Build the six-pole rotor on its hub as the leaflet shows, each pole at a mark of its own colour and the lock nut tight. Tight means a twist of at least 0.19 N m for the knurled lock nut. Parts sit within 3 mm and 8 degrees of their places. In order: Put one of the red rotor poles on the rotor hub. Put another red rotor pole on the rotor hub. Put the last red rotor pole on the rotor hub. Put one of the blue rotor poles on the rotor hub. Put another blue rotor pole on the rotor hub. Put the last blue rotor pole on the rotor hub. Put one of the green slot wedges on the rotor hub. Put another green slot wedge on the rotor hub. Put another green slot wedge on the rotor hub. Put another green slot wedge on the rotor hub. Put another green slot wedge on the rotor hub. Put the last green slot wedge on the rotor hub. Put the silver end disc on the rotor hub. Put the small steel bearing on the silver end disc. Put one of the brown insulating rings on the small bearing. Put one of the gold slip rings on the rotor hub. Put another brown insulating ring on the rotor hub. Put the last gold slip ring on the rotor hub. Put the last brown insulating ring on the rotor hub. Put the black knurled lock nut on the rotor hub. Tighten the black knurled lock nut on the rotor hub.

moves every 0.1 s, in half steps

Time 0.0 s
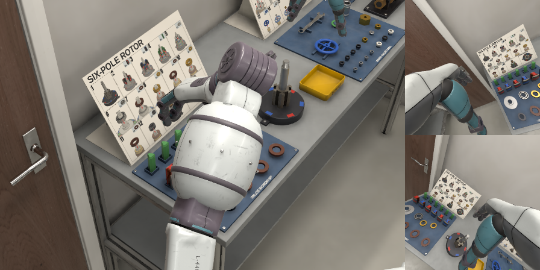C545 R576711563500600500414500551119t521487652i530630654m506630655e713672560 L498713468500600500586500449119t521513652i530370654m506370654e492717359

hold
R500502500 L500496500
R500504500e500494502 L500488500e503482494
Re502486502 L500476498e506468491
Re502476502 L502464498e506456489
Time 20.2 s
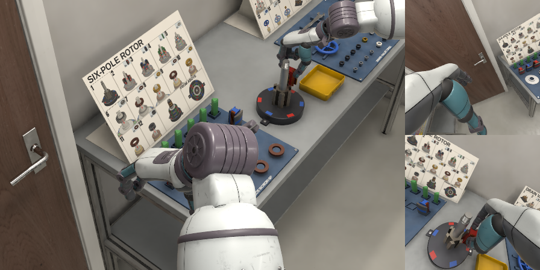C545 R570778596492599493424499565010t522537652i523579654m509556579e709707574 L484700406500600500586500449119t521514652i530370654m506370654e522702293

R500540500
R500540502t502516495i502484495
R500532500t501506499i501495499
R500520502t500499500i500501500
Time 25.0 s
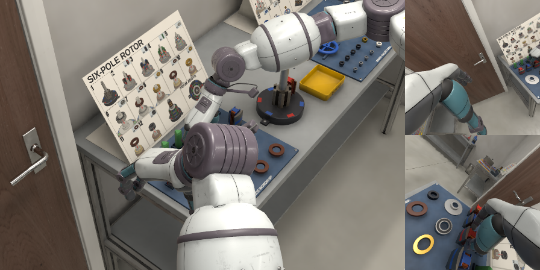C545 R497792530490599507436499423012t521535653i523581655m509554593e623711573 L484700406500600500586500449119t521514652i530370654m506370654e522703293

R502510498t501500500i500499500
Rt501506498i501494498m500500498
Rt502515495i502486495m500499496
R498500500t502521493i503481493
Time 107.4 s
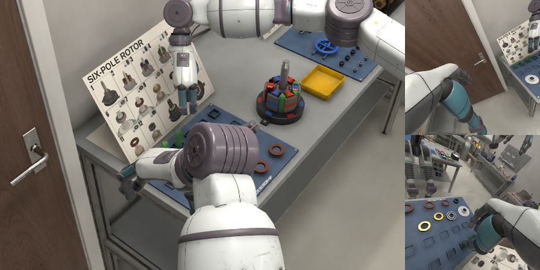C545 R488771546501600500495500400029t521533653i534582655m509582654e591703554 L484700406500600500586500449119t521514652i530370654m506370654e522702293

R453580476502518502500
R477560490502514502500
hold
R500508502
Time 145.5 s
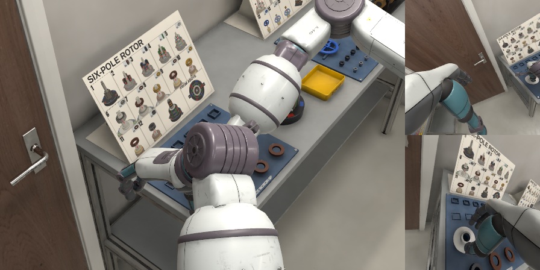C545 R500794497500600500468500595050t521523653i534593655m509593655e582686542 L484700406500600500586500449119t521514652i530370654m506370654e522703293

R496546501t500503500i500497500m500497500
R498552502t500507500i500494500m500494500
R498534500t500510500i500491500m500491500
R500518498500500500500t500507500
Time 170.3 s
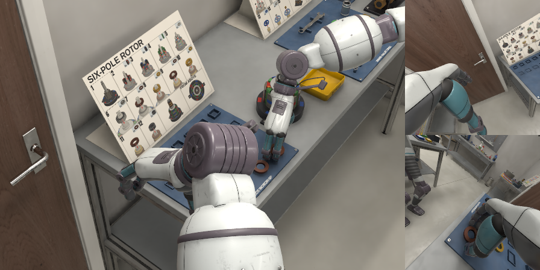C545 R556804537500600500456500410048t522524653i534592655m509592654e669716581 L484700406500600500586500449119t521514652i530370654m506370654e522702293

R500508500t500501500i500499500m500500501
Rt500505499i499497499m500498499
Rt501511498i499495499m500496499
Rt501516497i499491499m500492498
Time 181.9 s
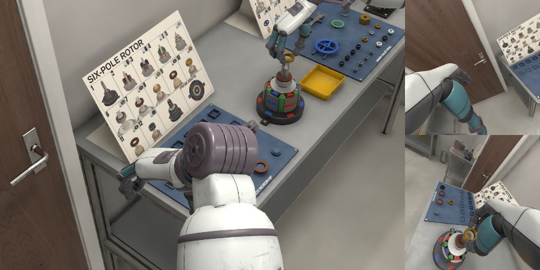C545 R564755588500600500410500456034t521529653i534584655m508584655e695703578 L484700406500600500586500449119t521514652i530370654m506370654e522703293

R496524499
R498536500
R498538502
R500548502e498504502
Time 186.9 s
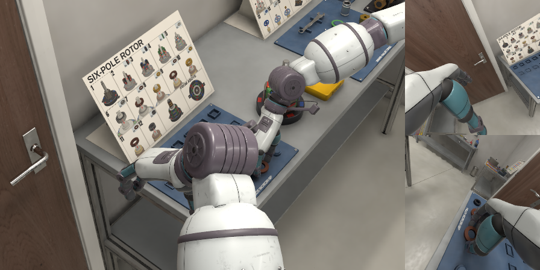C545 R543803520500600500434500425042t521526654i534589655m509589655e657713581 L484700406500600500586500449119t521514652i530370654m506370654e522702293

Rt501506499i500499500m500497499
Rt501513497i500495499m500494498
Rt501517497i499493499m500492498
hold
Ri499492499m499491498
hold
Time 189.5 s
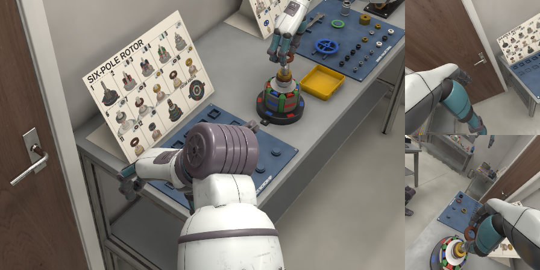C545 R563752584499600499434499425040t522528653i534588655m508588655e685702580 L484700406500600500586500449119t521514652i530370654m506370654e522703293

R507532530
hold
R502506502
hold
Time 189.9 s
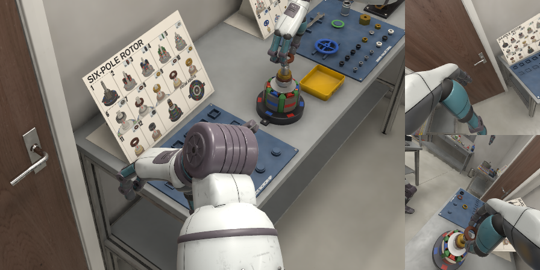C545 R564757588500600500434500425040t522528653i534588655m508588655e684703580 L484700406500600500586500449119t521514652i530370654m506370654e522703293

hold
R502510500
R502522500
R502532500
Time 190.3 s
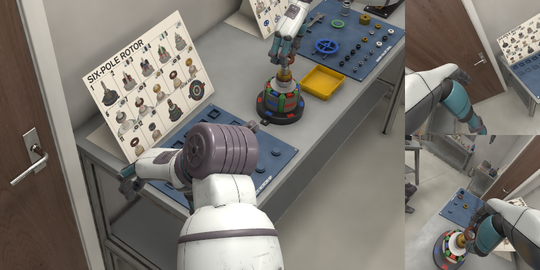C545 R564758588500600500434500425040t522528653i534588655m508588655e685704580 L484700406500600500586500449119t521514652i530370654m506370654e522703293

R502532500
R502534498
R502534498t500512498i499495499m500494498
R500532498t500504500i500498500m500498500
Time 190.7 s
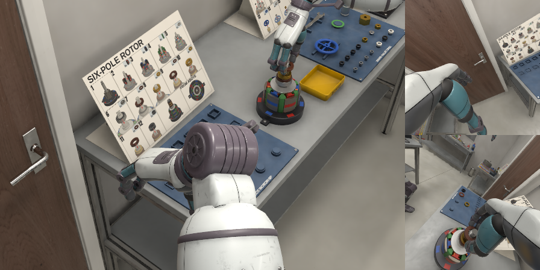C545 R564765588500600500434500425040t521528653i534588655m508588655e685706580 L484700406500600500586500449119t521514652i530370654m506370654e522703293

R500528498t501500500i500501500m500501500e500500500
R500518500t501500500
R500508500t501499500i500501500
R500504500i500501500m500501500
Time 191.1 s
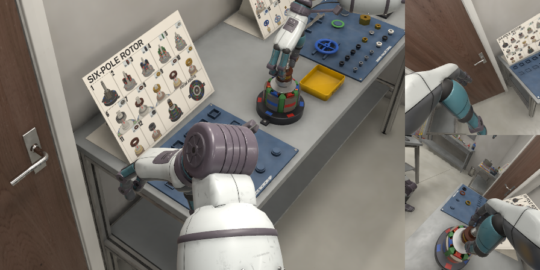C545 R564769588500600500434500425044t521526653i534590655m508589655e685706580 L484700406500600500586500449119t521514652i530370654m506370654e522702293

Rt500497500i500503500m500503500
Rt500493500i500506500m500508500
Rt500492500i500507500m500508500
Rt500495500
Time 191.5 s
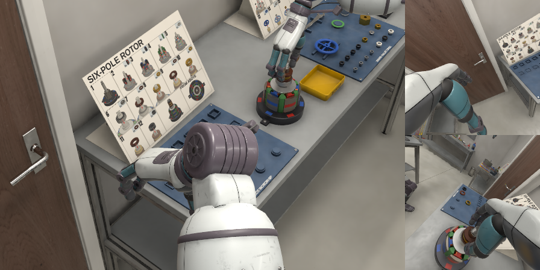C545 R564769588500600500434500425056t521520653i534596655m508597655e685706580 L484700406500600500586500449119t521514652i530370654m506370654e522702293

hold
R500498500m501500500
R500478500
R500450498
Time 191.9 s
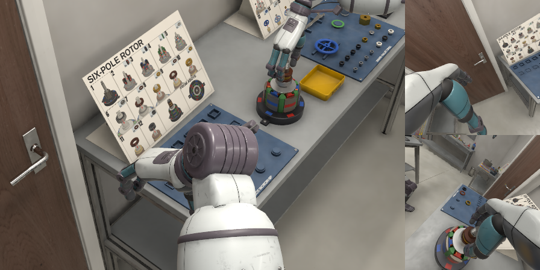C545 R564768588500600500434500425060t521518653i534598655m509598655e685706580 L484700406500600500586500449119t521514652i530370654m506370654e522703293

R494420487
R482408471t500501500i500499500m500499500e490472500
R459434441e475474502
R439482413e461482504
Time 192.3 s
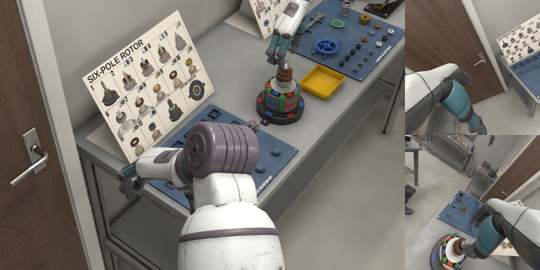C545 R561752582499600500434500425059t521518653i534597655m509598655e683701580 L484700406500600500586500449119t521514652i530370654m506370654e522702293

R428524395e448494506
R426532393e444496505
R430540393e445500503
R432546394t500501500i500499500m500499500e439500502 Le498498500
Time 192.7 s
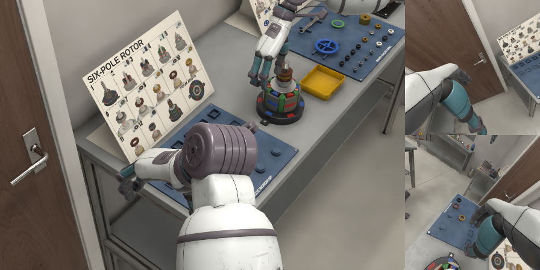C545 R547758561501600500434501425059t521519653i534597655m509597655e672700581 L484701406500600500586500449119t521514652i530370654m506370654e522703293

R432552398t500503500i500498500m500498500e433502501
R433566402t500501500i500499500m500499500e425510500
R432570408e427516498
R437582413t500501500i500499500m500499500e424518496
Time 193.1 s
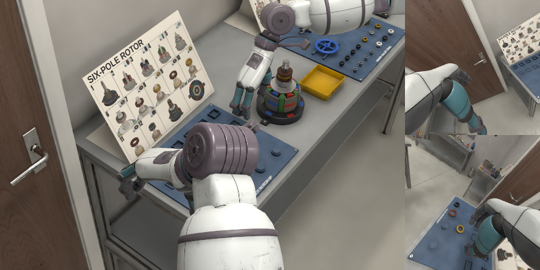C545 R534769541501600500434501425056t521520653i534596655m509596655e658701581 L484700406500600500586500449119t521514652i530370654m506370654e522703293

R449596425t500501500e432530495
R460606437e440536494
R475604457e454538495
R485588477e470532495
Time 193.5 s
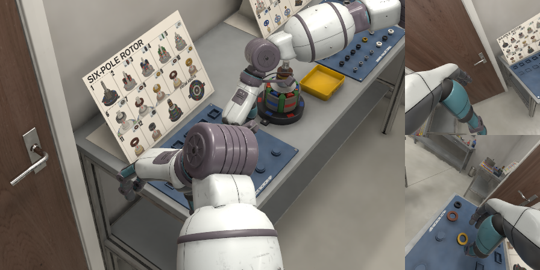C545 R525789528501600500434501425054t521521653i534595655m509595655e644707579 L484700406500600500586500449119t521514652i530370654m506370654e522703294

R493554493
hold
hold
hold
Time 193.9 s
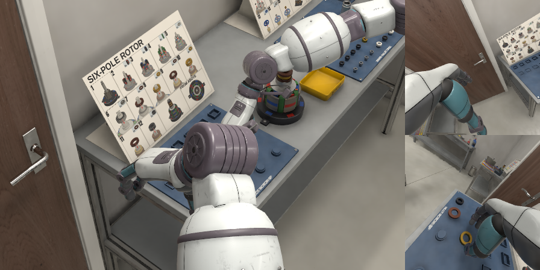C545 R525795527500600500434500425054t521521653i534595655m509595655e643710579 L484700406500600500586500449119t521514652i530370654m506370654e522703293

hold
R500524502
R502546502t500502500i500498500m500498500
R502552502t500505500i500494500m500494500
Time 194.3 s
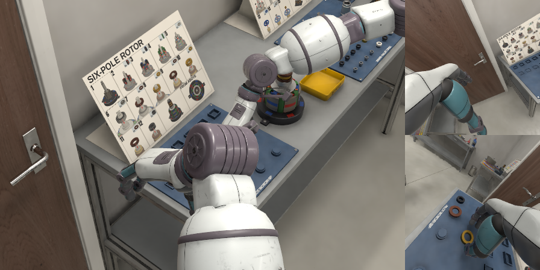C545 R525800527500600500434500425053t521521653i534595655m509595655e642712579 L484700406500600500586500449119t521514652i530370654m506370654e522703293

R500534502t500508500i500491500m500491500
R500518500t500510500i500490500m500490500
R502508498t500505500i500494500m500494500
Rt500499500i500498500m500499500
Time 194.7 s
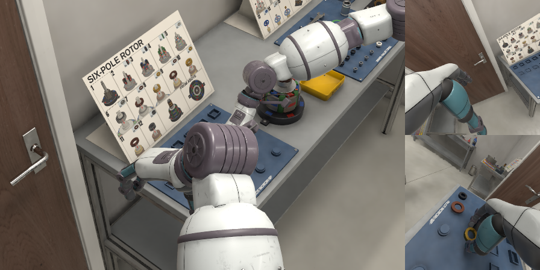C545 R525804528500600500434500425036t521528654i534585655m509585655e642714579 L484700406500600500586500449119t521514652i530370654m506370654e522702293

R500504500t501503499i499498499m500498499
Rt501508498i499496499m500497498
Rt501511498i499495499m499495498
hold
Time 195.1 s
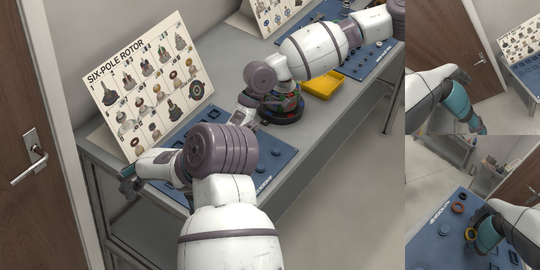C545 R525805528500600500434500425035t521529653i533584655m509584654e642715579 L484700406500600500586500449119t521514652i530370654m506370654e522703293

Rt501511498i500494499m500495499
hold
R500498500
R502492500
R500472500e506480503
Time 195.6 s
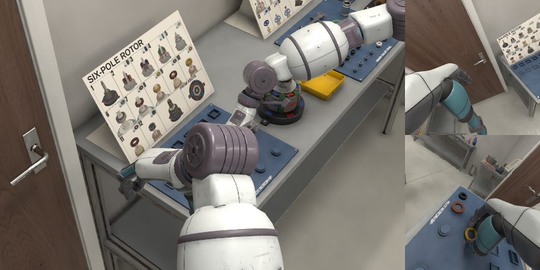C545 R525804527500600500434500425035t521529653i534584655m509584655e642714579 L484700406500600500586500449119t521514652i530370654m506370654e522703293

R500444500e508466503
R502412502e514458502
R503382507e520448501
R508370515
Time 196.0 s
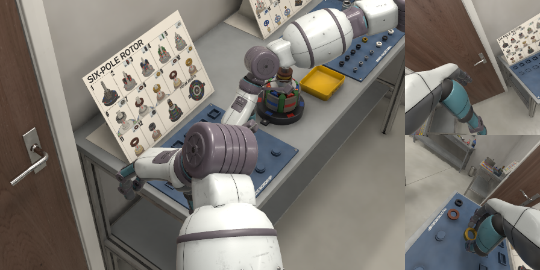C545 R525788528499600500434500425035t521529653i534584655m509584655e645706579 L484700406500600500586500449119t521514652i530370654m506370654e522703293

R515376521
R525380534e542460503
R534386550e552458502
R546402568
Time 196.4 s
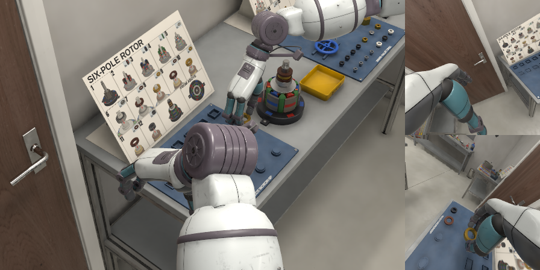C545 R529764535499600500434500425035t521529653i534584655m509584655e654698580 L484700406500600500586500449119t521514652i530370654m506370654e522703293

R555428584
R563452595
R568468602e573502502
R572478605e569500501
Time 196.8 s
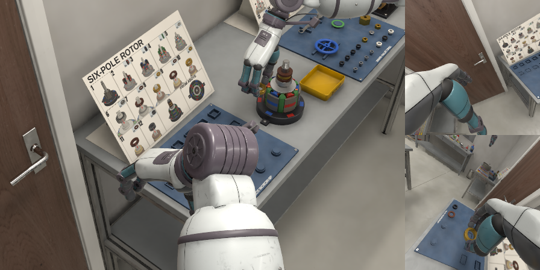C545 R541753552499600500434499425035t521529653i534584655m509584655e668698581 L484700406500600500586500449119t521514652i530370654m506370654e522702293

R572482605
R572488607
R569490609e549510498
R564500602e539506496
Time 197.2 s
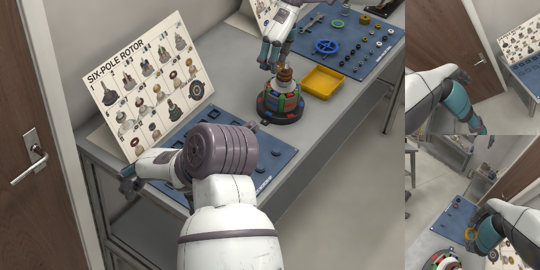C545 R555750573499600500434499425035t521529653i534584655m509584655e680700580 L484700406500600500586500449119t521514652i530370654m506370654e522703293

R553506586e529506497
R538518563e518508499
R524532538
R511530520
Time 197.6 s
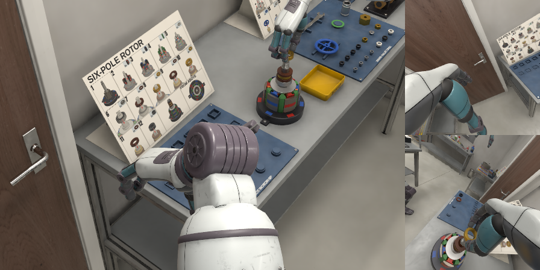C545 R563753587499600499434499425035t521529653i534584655m509584655e685702580 L484700406500600500586500449119t521514652i530370654m506370654e522703293

R505518509
hold
hold
R500500498
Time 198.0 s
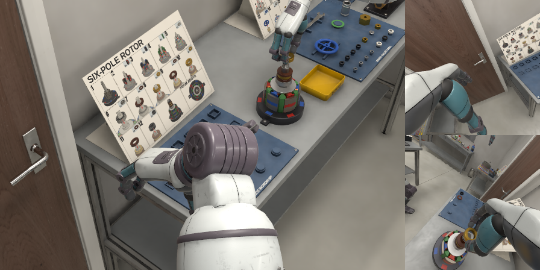C545 R564755588500600500434500425035t521529653i534584655m509584655e685702580 L484700406500600500586500449119t521514652i530370654m506370654e522703293

R498502498
R498512498
R496524497
R498536498
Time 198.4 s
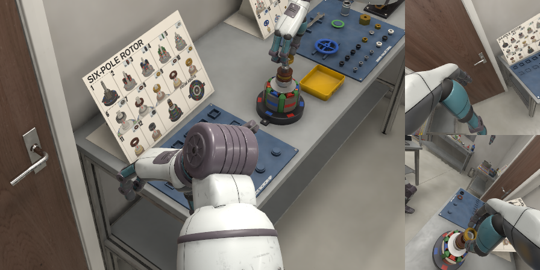C545 R564757588500600500434500425035t521529653i534584655m509584655e685703580 L484700406500600500586500449119t521514652i530370654m506370654e522703293

R500542498t501508499i499496499m500496499
R502536500t500503500i500499500m500499500
R502528500t500499500i500501500m500501500
R500516500
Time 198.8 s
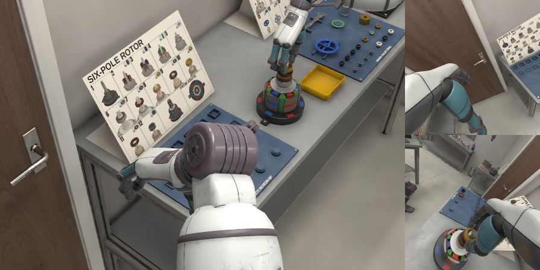C545 R564764588500600500434500425037t521528653i534585655m509585655e685705580 L484700406500600500586500449119t521514652i530370654m506370654e522703293

R500510498t500499500i500501500m500501500
Ri500501500m500501500
Rt500497500i500503500m500503500
Rt500493500i500508500m500508500
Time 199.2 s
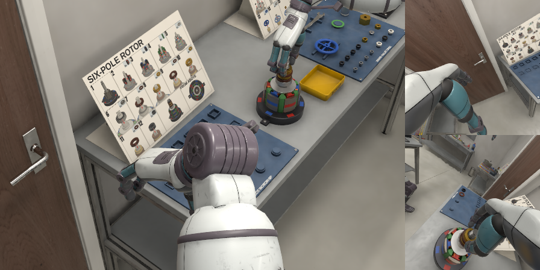C545 R564766587500600500434500425040t521526653i534586655m509586655e685706580 L484700406500600500586500449119t521514652i530370654m506370654e522703293

Rt500492500i500509500m500509500
Rt500495500
Rt500499500i499503500
R500498500
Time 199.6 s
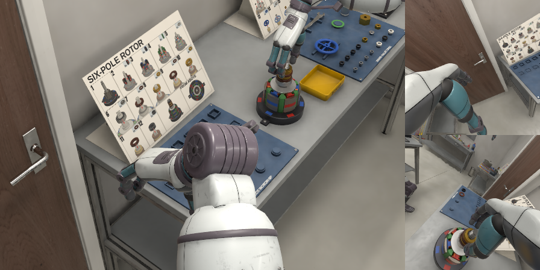C545 R564766587500600500434500425055t521520653i534595655m509595655e685706580 L484700406500600500586500449119t521514652i530370654m506370654e522703293

R500476502e498486500
R500450502t500501500
R489428478
R478430446
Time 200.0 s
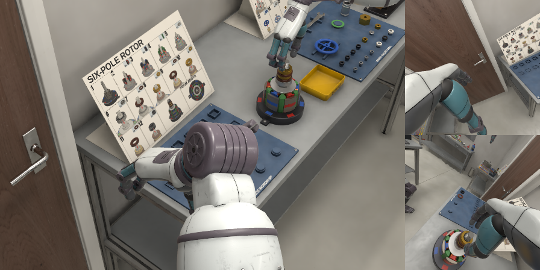C545 R563758587500600500434500425054t521521653i533595655m509595655e685703580 L484700406500600500586500449119t521514652i530370654m506370654e522703293

R462456411t500499500m500501500
R455492391t500499500e479488503
R451522380e471490503
R453526381i500501500e467492503
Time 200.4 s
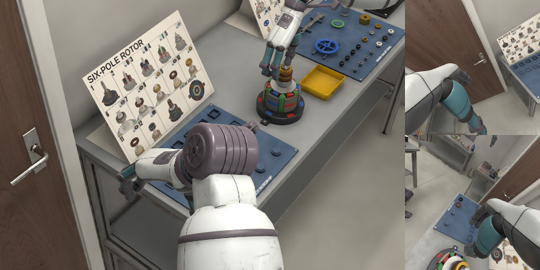C545 R555753566500600500434501425055t521520653i533595655m509596655e680700580 L484700406500600500586500449119t521514652i530370654m506370654e522703293

R455530379m500501500e461496504
R455530377e455496503
R455536377e445496503
R453538379e439496502 Le503496496
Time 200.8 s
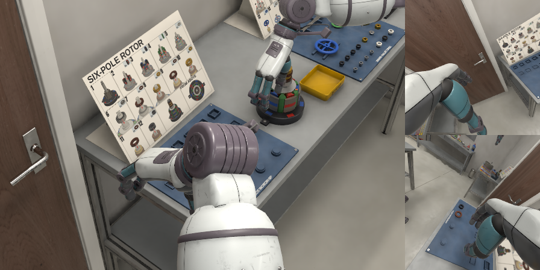C545 R547759542501600501434501425056t521520653i533596655m509597655e671699581 L484700406500600500586500449119t521514652i530370654m506370654e522703294

R452548383t500499500i500501500e433502501
R450552386e423500498
R453566393e416502494
R452568399 Le501496496
